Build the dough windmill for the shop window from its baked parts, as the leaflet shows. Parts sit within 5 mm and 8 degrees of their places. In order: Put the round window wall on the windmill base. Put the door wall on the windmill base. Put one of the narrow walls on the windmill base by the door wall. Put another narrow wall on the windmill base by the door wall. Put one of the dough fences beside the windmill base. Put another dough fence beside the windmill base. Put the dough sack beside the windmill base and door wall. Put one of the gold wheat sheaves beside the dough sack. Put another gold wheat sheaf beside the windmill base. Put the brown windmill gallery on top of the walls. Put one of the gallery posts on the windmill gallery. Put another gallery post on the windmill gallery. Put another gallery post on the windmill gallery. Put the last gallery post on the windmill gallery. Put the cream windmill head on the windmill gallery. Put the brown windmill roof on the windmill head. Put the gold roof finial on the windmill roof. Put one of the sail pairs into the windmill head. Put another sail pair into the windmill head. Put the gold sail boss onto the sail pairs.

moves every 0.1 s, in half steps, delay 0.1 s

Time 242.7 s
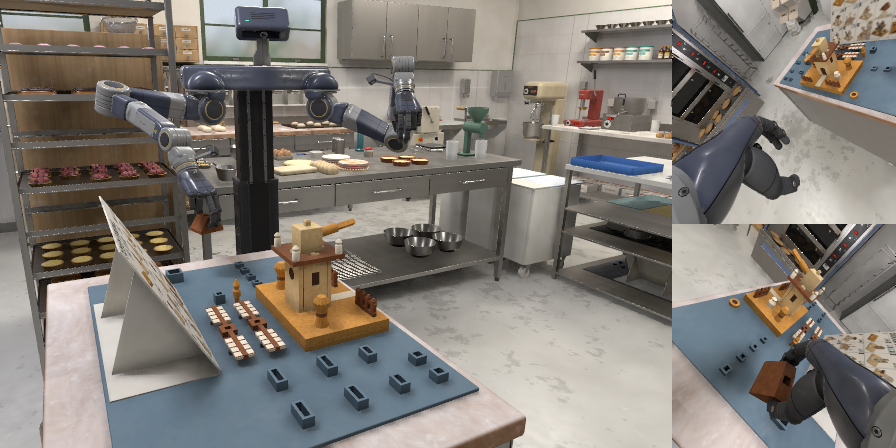C516 R412598584500600500568500427053t516513624i524581626m507581625r490543556l478541551e333522644 L551548642500600500495500600047t515485624i524422625m506422625r490460566l479461560e559555718

B501527456
B501531451
B501534446
B502537440
B502540435
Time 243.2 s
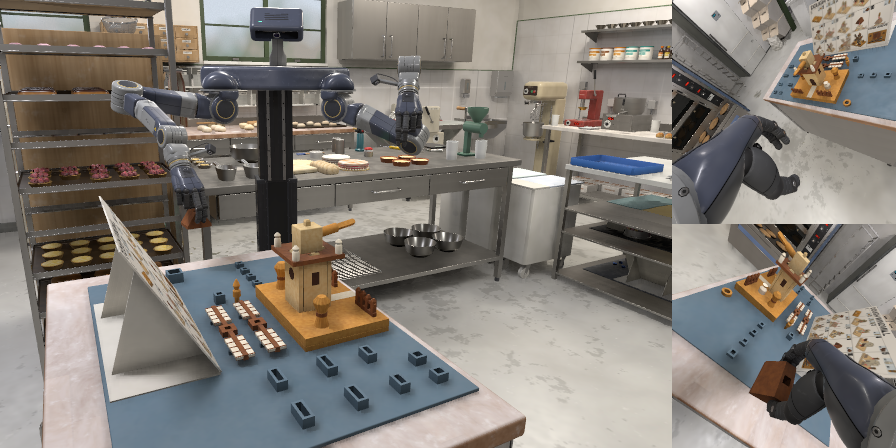C516 R402598595500600500553500415053t516513624i524581626m507581625r490543556l478541551e335522667 L549548627500600500514500599047t515485624i524422625m506422625r490460566l479461560e570555701

B502543431
B502545428
B503547425
B503549422
B503550420
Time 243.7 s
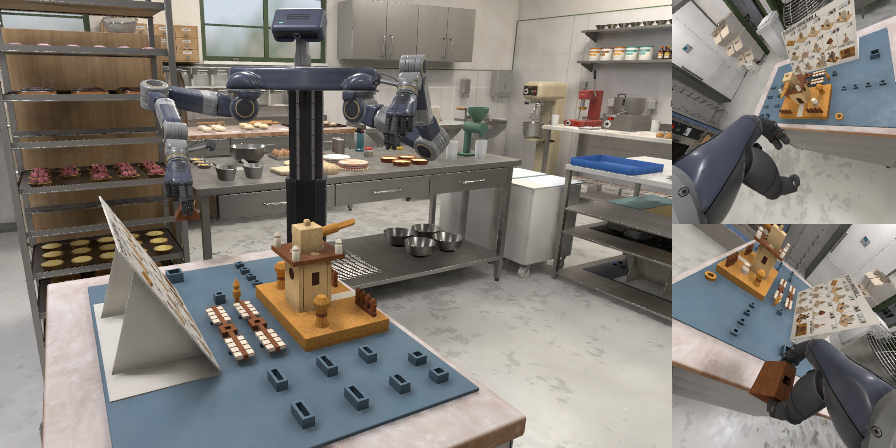C516 R391598616500600500528500404053t516513624i524581626m507581625r490543556l478541551e345522702 L540548606500600500540500592047t515485624i524422625m506422625r490460566l479461560e580555672

B503551418
B504552417
B504552417
B503551417
Rt500518498 B503551417
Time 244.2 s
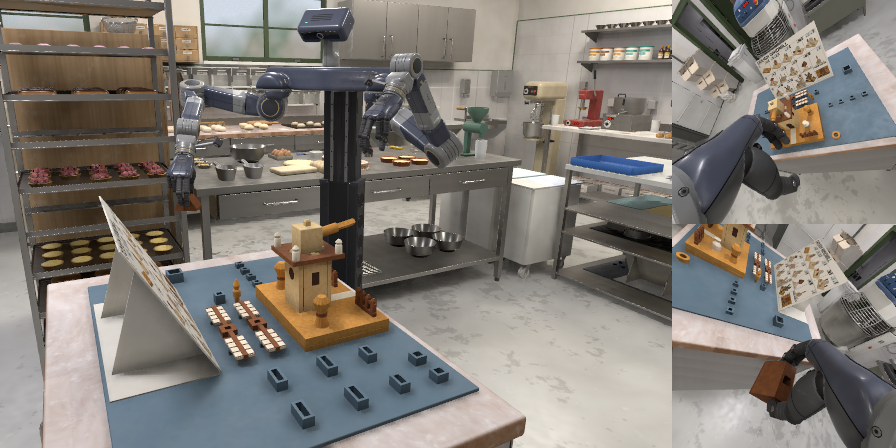C516 R385598642500600500497500400053t516513624i524581626m507581625r490543556l478541551e369522738 L524548586500600500567500575047t515485624i524422625m506422625r490460566l479461560e583555636

B503551418
B503550421
B503548423
B503546426
B503544429
